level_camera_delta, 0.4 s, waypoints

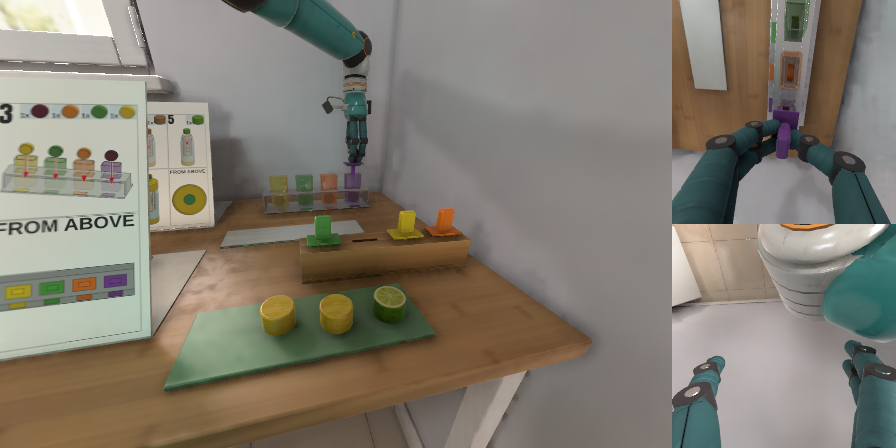R 217 -213 -315, 22 97 5, -21 -1 98, 126, tips 0 -75 146, 12 74 147, -12 74 147. L 48 78 630, 1 100 -3, -22 3 98, 7, tips 0 12 145, 12 -12 146, -12 -13 146. Base. Head 52 24. Camera 217, 0 41 91, 100 0 0

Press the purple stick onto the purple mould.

R500500500i500500500m500500500 L500529500499498499493t500491496i500508497m500508497 B500500500
